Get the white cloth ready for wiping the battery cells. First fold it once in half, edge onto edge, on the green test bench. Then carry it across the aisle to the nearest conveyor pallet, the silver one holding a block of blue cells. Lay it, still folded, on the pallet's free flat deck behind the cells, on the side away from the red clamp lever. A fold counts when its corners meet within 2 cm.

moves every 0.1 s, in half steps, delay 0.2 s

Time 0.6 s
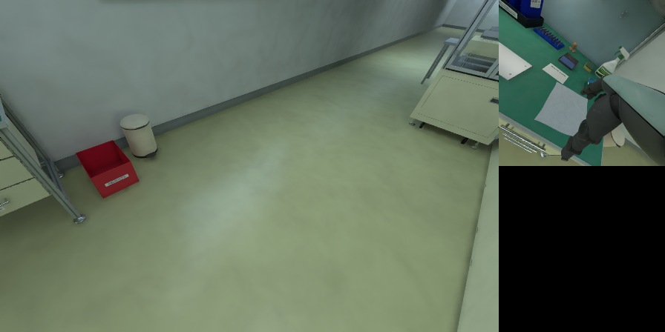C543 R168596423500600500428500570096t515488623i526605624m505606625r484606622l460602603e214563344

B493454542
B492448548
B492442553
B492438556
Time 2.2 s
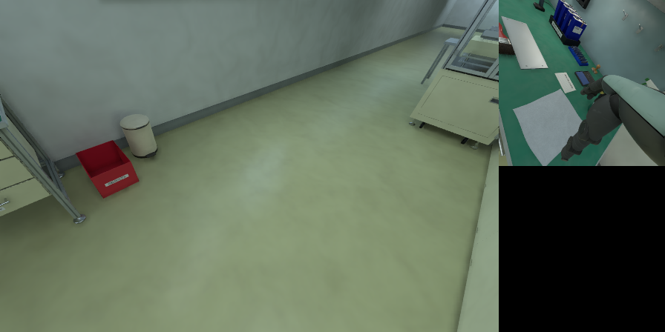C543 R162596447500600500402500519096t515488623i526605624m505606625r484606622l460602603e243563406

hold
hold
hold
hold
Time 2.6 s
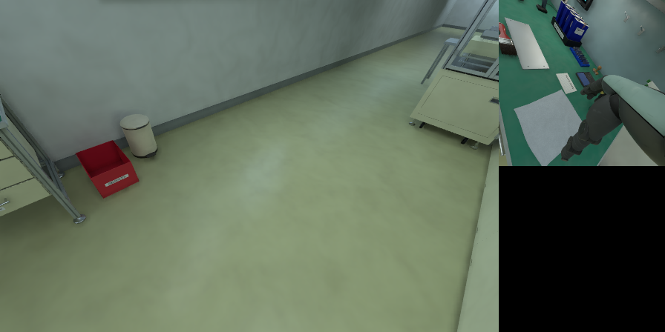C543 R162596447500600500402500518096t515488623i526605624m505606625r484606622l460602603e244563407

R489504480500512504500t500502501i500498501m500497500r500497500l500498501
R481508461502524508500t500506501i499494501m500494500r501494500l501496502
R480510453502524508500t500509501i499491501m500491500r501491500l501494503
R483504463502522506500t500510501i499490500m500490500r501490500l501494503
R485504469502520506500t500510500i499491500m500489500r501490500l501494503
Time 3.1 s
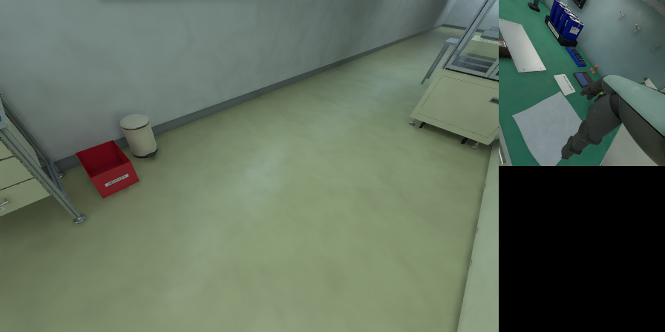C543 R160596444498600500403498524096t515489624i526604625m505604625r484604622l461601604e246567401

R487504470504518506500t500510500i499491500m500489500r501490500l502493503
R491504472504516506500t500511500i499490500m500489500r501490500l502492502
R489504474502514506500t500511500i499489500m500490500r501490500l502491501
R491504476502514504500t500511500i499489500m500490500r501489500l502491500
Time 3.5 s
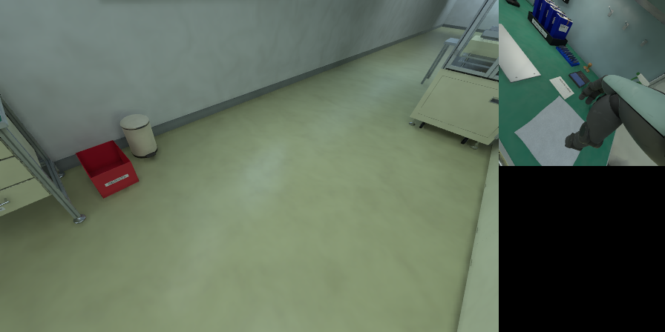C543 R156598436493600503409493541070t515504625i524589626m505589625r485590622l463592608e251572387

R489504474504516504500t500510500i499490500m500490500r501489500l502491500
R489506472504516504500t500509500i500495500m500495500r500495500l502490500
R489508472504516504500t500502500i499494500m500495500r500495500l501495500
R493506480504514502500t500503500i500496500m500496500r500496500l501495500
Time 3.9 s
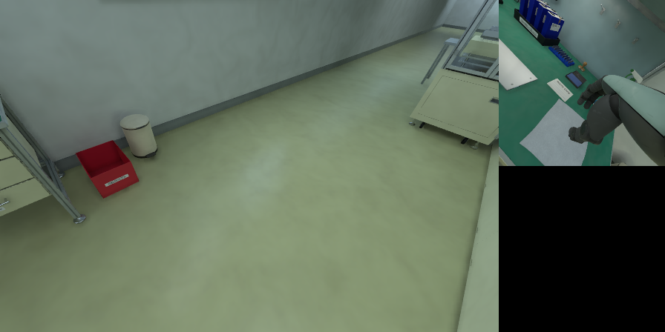C543 R153598431490599504414489550046t515516625i523577626m505578625r486578622l465581609e253574379

R498504490t500504499i500496499m500498500
Rt501518496i499491498m500495499
R500500500t500501500i500501500m500499500
Ri500503501
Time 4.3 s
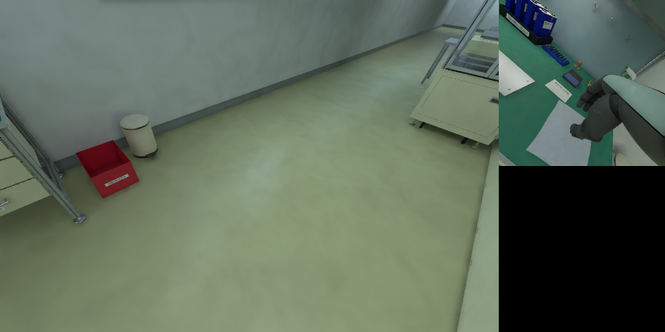C543 R151599426489599508420486558034t515522625i523570626m505571625r487571622l467572609e251574375

hold
R500504500
R500516500e500516500
R500532500e500534500
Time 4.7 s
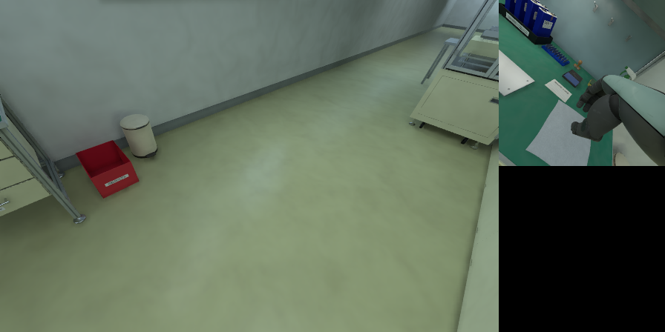C543 R151600426489599508420486558030t515525624i522569626m505570625r487570622l467571609e251574375

R500544500e502542500
R500552500e504542500
R500550500e504542500
R500540500e500540500
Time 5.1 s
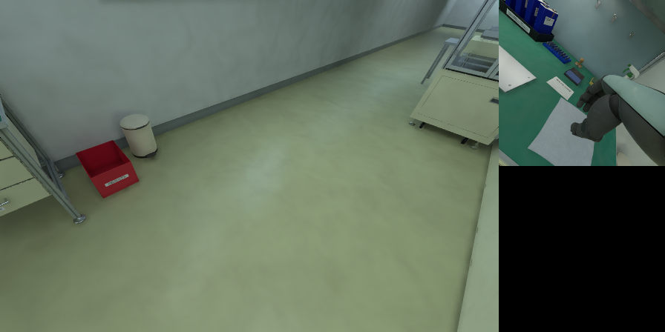C543 R151606426489599508420486558031t515524624i522570626m505570625r487570622l467571609e251580375

R498536500e500540500
R500538500e500540500
R500538500e500540500
R500530500e496538500
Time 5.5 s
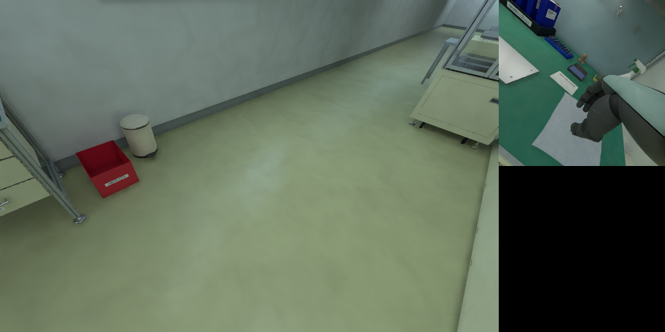C543 R151616426489599508420486558031t515524624i522570626m505570625r487570622l467571609e251589375

R500516500e494528500
hold
hold
R500502500
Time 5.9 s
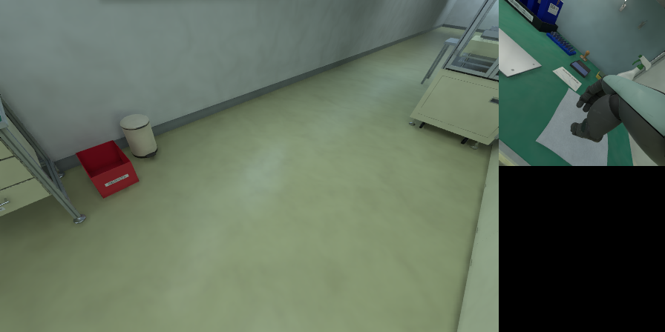C543 R151623426489599508420486558031t515524624i522570626m505570625r487570622l467571609e251597375

hold
hold
R476518507496500496500
R441544518492502488500
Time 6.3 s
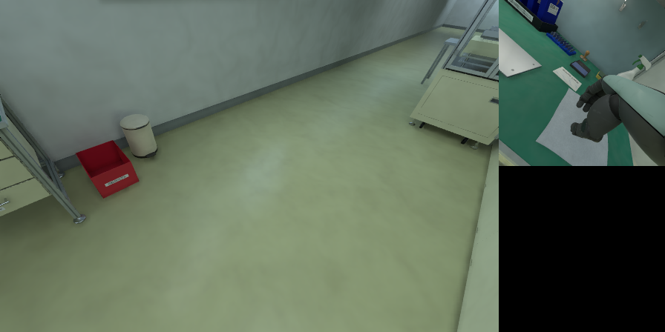C543 R151623426489599508420486558031t515524624i522570626m505570625r487570622l467571609e251597375

R427554523492504486500
R439552518492502490500
R462550511494502492500
R480542507
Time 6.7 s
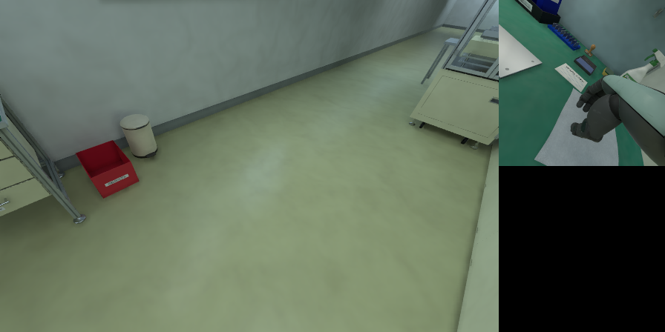C543 R141631429496600503420495560031t515524624i522570626m505570625r487570622l467571609e240593379

R492534500
R502530500
R500524500
R500518500
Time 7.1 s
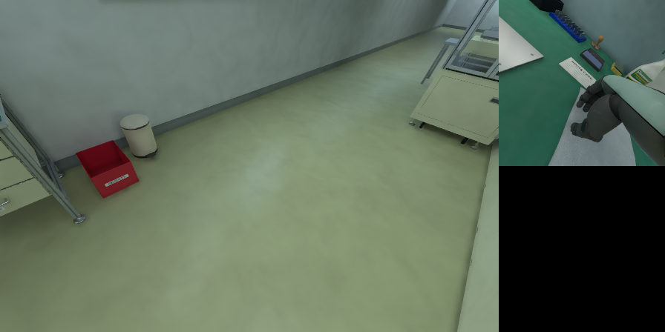C543 R136640430500600501421499561031t515524624i522570626m505570625r487570622l467571609e234590382

R500512500
hold
Rt500501500
hold
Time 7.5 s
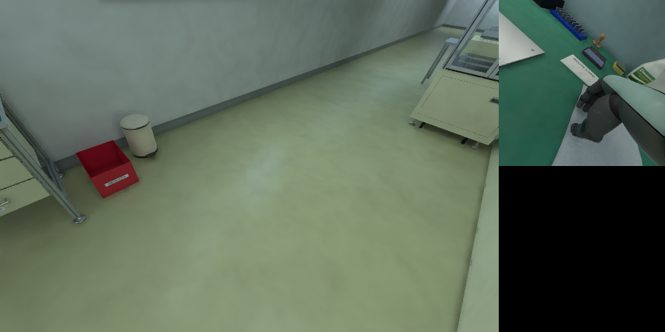C543 R135643430499600501421499561032t515523624i522569626m505570625r487570622l467571609e234590382

Ri500499500r500499500
R504508500t500504500i500495500m500496500r500496500l501496500
R504506500t500505500i499494500m500495500r500495500l501495500
R504504498i499494500m500495500r500495500l501495500
R504504498t500505500i499494500m500495500r500495500l501495500
Ri499494500m500495500r500495500l501495500
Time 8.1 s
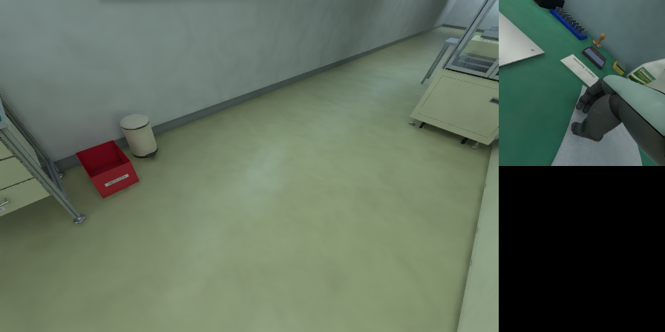C543 R135643430499600500421499561024t515526624i522564626m505566625r488566622l468567609e234590382

Rt501504500i499494500m500495500r500495500l501495500
Rt501504500i499494500m500495500r500494500l501495500
Rt500505500i499493500m500495500r500494500l501495500
Rt500505500i499493499m500495500r501494500l501494500
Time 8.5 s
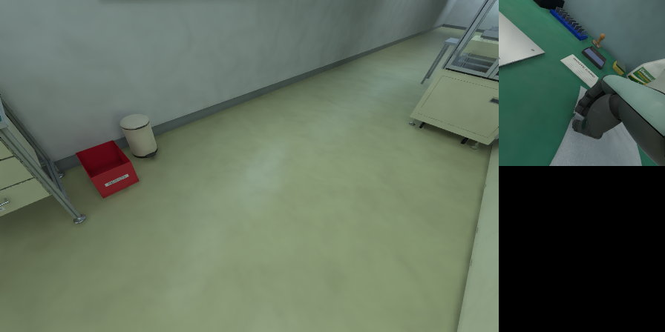C543 R135643430499600501421499561013t515531624i521557626m505560625r488559622l469561609e234590382

Rt500505500i499493498m500495500r501494500l501494500
Rt500505500m500495500r501494500l501494500
Rt500505500m500494500r501494499l501494500
Rt500501500m500494500
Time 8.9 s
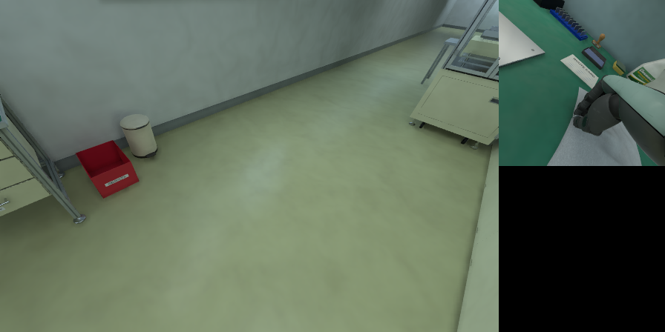C543 R136643430499600501421499561001t515535625i521550625m505553626r489552622l471553610e234590382

Rt501506498m500499499
Rt501511497i499494498m500498498
Rt502514496i499493498m500498498
Ri499492497
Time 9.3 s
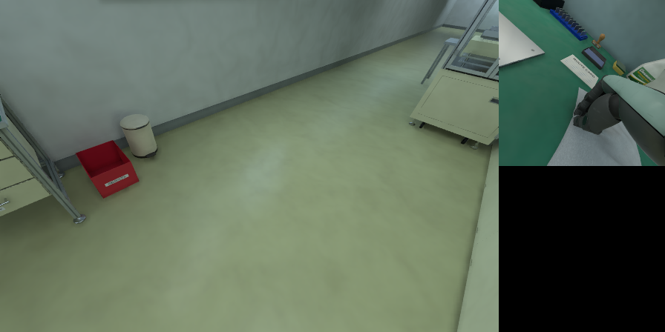C543 R135643430499600501421499561000t514536625i521550625m505550626r489547621l472549610e234590382

R502502500498500502500
R506488504488500508500
R510472508481502517500
R512460510477504523500t502514496
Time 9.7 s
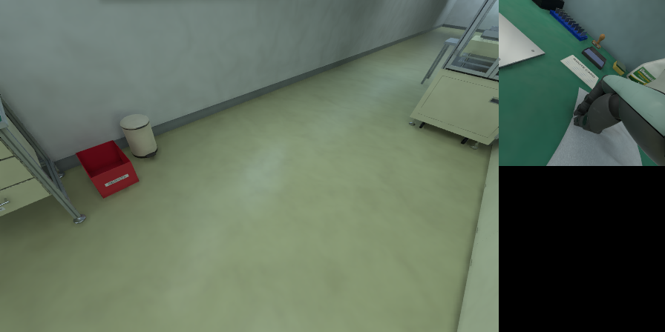C543 R135643430498600499421499561000t514537625i521549625m505550625r489547621l472548610e234591382

R512456504477504523500
R514452504479504523500
R514448502479502523500m500496499
R518440501479502523500
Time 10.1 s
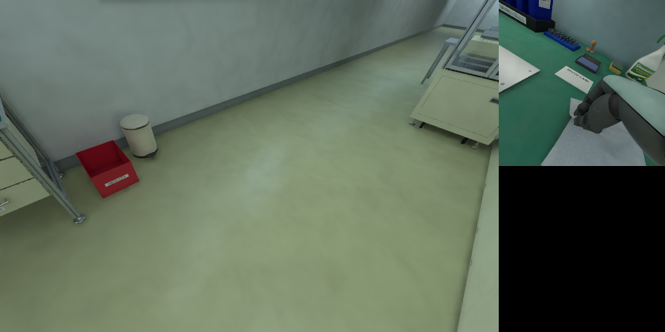C543 R137634431482597483423496563000t514537625i521549625m505550626r489547621l472548610e242593386

R520432499479504525500m500496498
R526420493479504525500m500496498
R530408489479504527500
R535404485481502527500i499493497
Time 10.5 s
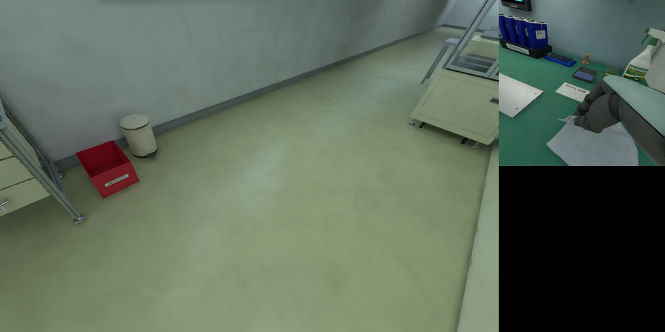C543 R141620430464588470425492566000t514537625i521549625m505550626r489547621l472548610e247594390

R541408477481502525500
R541420473485502519500
R541438467488500514500
R543464460492500510500
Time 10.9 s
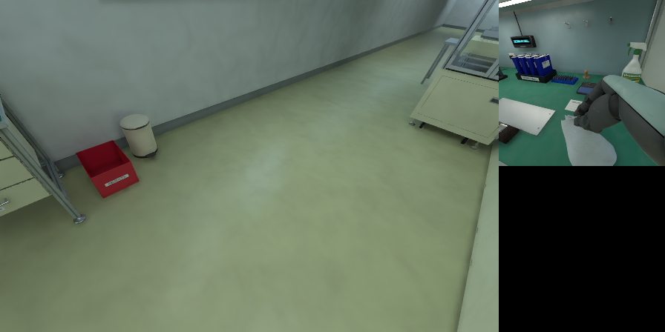C543 R149599425447575460429487570000t513537625i520548625m505550626r489547621l472548610e252595392

R548488450
R556506436
R561516426
R559522426
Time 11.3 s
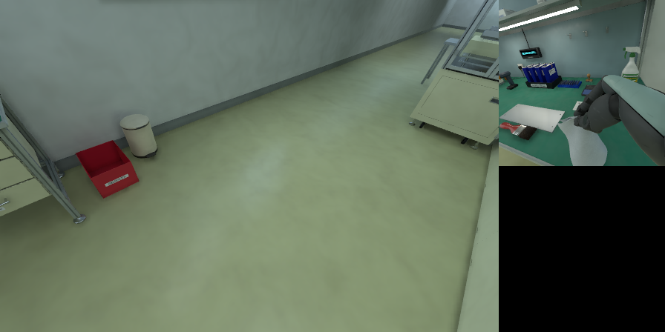C543 R159592415443570458431486571000t513537625i520548625m505550626r489547621l472548610e258597388

R550526436
R531534457
R515542475
R508552486
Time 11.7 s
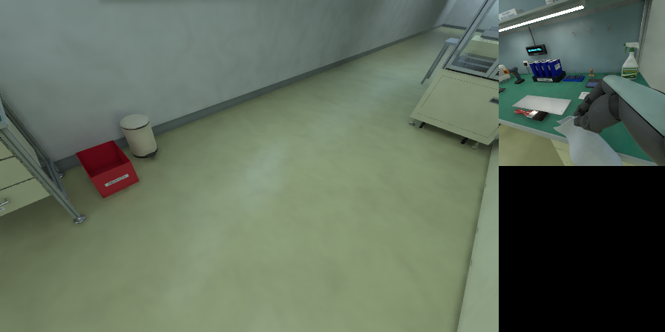C543 R171597400443570457430486571000t513537625i520548625m505549626r489547621l472548610e272600371

R508566490498500498500
R506580490496500496500
R504590492
R504598496498500498500
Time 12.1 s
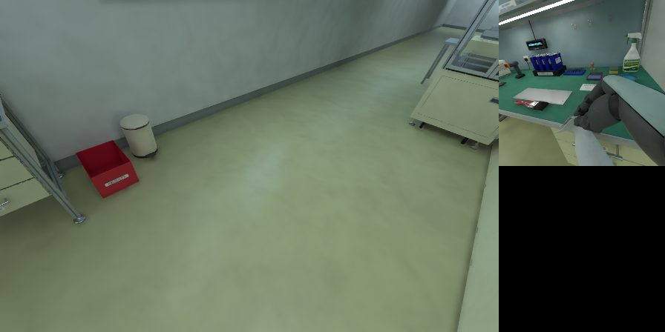C543 R173611397444570456430488570000t513537625i520548625m505549626r489547621l472548610e280600361

R504598498498502496500
R500560500498502498500
R500520498
hold
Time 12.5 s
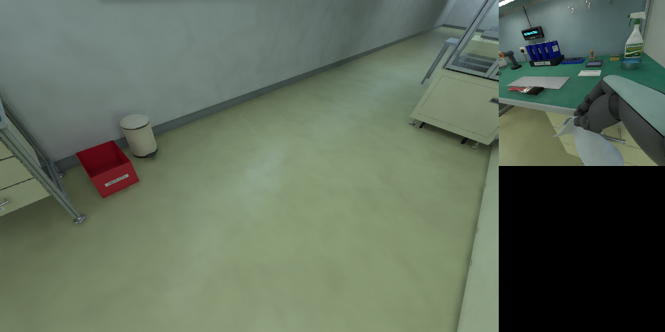C543 R173631396445570454430491571000t513537625i520548625m505549626r489547621l472548610e285599356

hold
hold
hold
hold
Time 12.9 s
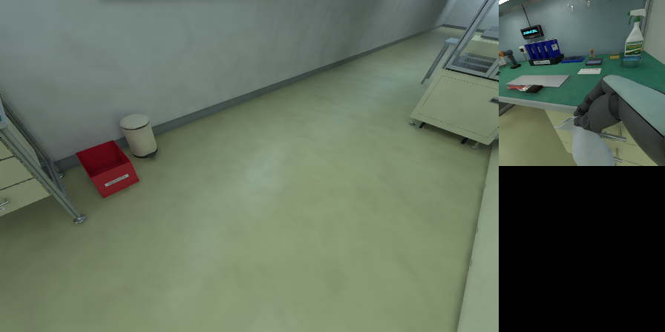C543 R173632396445570454430491571000t513537625i520548625m505549626r489547621l472548610e285599356

hold
hold
R483504531498500496500
R468510559494500492500
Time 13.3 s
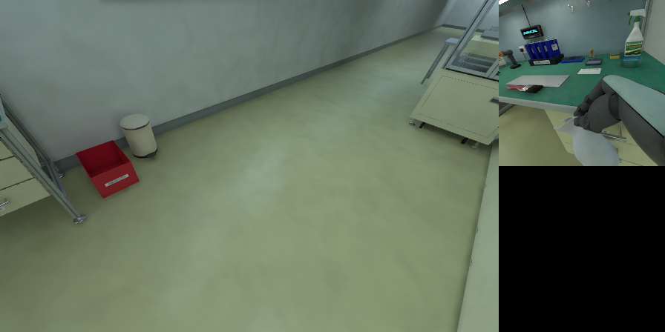C543 R173632396445570454430491571000t513537625i520548625m505550626r489547621l472548610e286599356

R458508571494500494500
R464510567494500494500
R466510567496500494500
R462508571498500494500
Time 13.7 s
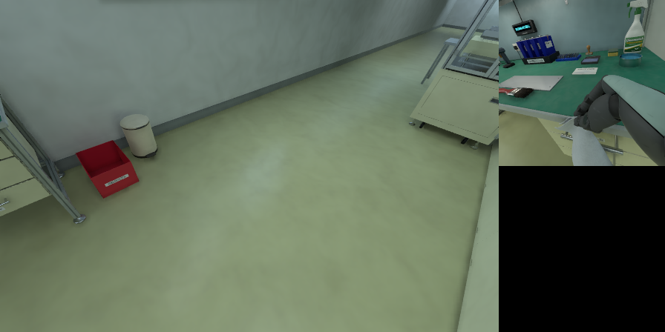C543 R167634408448570452430497571000t513537625i520548625m505549626r489547621l472548610e276600365

R465508573500500492500
R465506575502500492500
R467504575506500490500
R467504575508500488500
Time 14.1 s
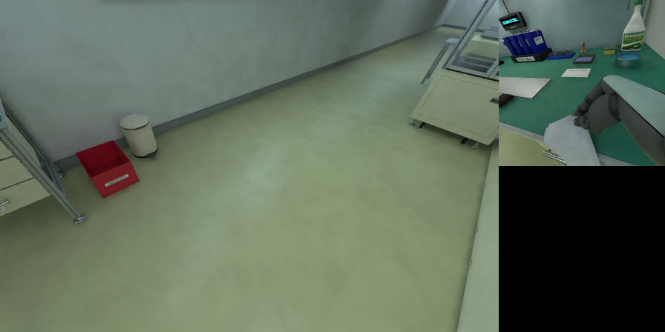C543 R159636424452572450429502571000t513537625i520548625m505549626r489547621l472548610e264599381

R467504573510500488500
R466504571510500488500
R468506565508500488500
R466506563506500488500
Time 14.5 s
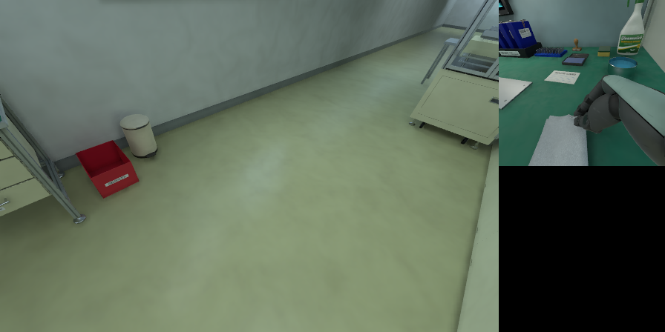C543 R152637439457578454429504571000t513537625i520548625m505549626r489547621l472548610e253594395

R468506561506500488500
R468504559506500490500
R470504555506500490500
R470506555506500488500
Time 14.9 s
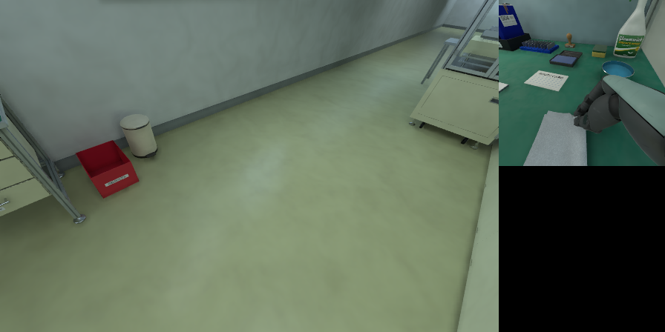C543 R144639455466584457429508570000t513537625i520548625m505550626r489547621l472548610e243586407

R470506553504500488500
R472504547504500490500
R483502529504500494500
hold
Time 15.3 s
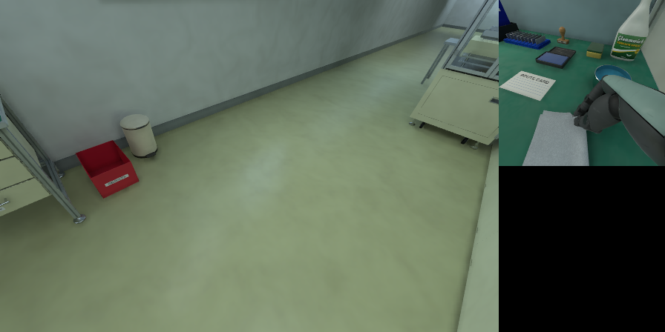C543 R138640467473587459430512570000t513537625i520548625m505550626r489547621l472548610e232574419

R502502498
hold
hold
hold
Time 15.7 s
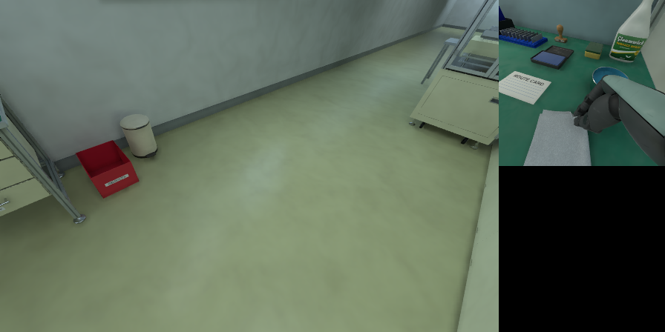C543 R137641469475588460430512570000t513537625i520548625m505550626r489547621l472548610e228568422

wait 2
Rt502510497i500499500m500501499r500504501l499504500
Rt502498499i501513503m500511500r499512501l498512501
Rt502488499i502520501m500516500r498521501l496518501
Rt501485500i502519501m500517500r499516500l496517500
Ri501514499m500512500r499509499
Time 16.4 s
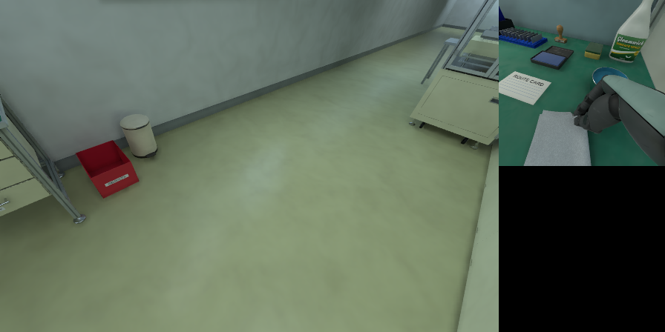C543 R137641469475588460430512571000t514537625i521551626m505553625r489552622l471553610e228568422

Ri501506499m500506500r499506499l499506499
hold
Ri500500499
hold
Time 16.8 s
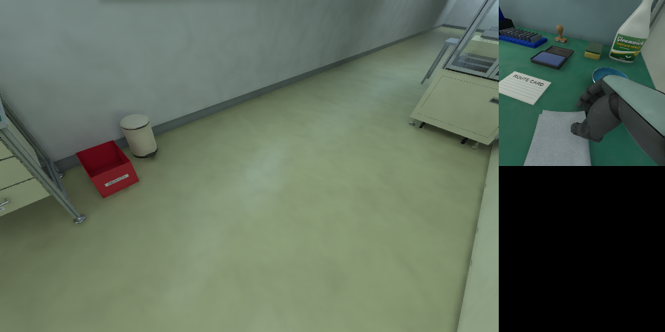C543 R137641469475588460430512571032t515523625i523571626m505571626r487568621l467570610e228568422

hold
hold
R500480500510496496500
R502458500520492493500
R508452498526492495500
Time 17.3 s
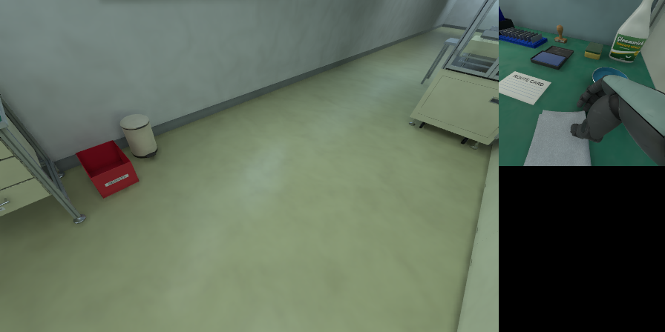C543 R137640469476589461430512570033t515522625i523570625m505571626r487571621l467572609e228568422

R518454495526490495500
R533456481526490495500
R547454472526490497500
R565462462524488497500
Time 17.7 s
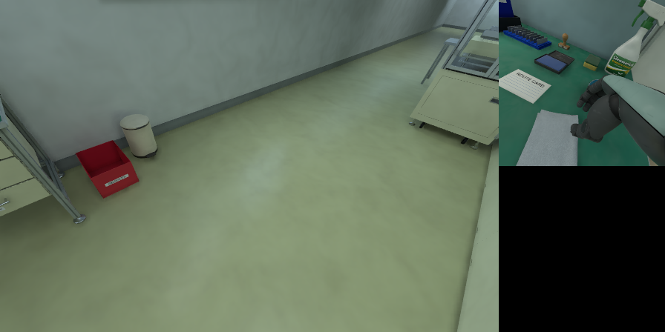C543 R140630469482596478425501567033t515522625i523571625m505571626r487571621l467572609e232577414

R575466459524488497500
R578478453520490497500
R572492453514490498500
R569500458512490496500
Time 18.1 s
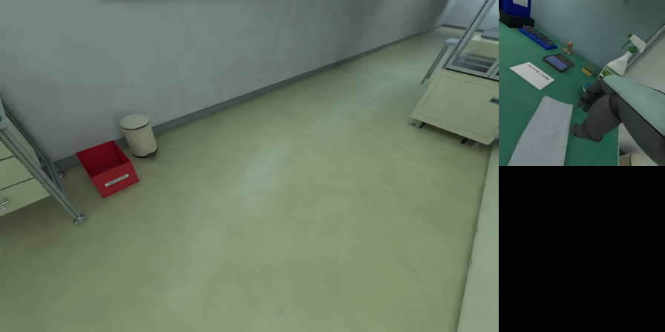C543 R153622463484599494421491560033t515522625i523571625m505571626r487571621l467572609e244589401

R569502458510492496500
R570504454506492498500
R570506456506494498500
R570508454504494498500
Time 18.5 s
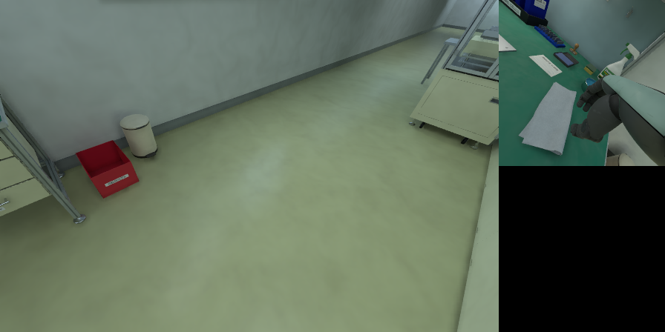C543 R171620451487599504416487553033t515522625i523571625m505571626r487571621l467572609e257596389

R570510448502494498500
R553506464502496498500
R521504483
R500502500498498500500
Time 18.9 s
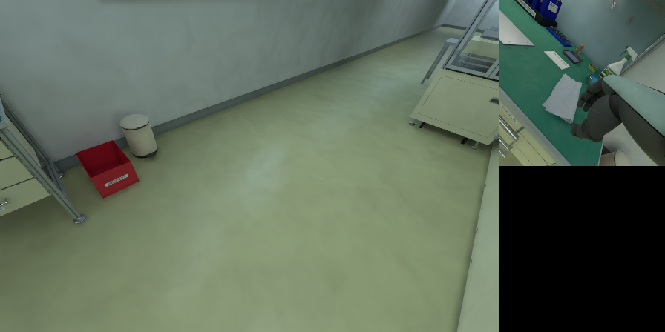C543 R186621441488599507414486549033t515522625i523571625m505571626r487571621l467572609e268600378

hold
hold
R494504500t500501500i500499500m500499500r500499500l500499500
R462520509496498494500
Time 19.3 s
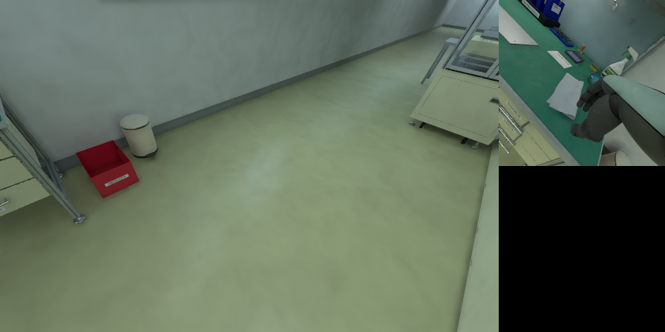C543 R188622440488599507413486548033t515522625i523571625m505571626r487571621l467572609e269600377

R430538514494494488500
R423542519496492488500
R436544512496494488500
R452540510496496492500
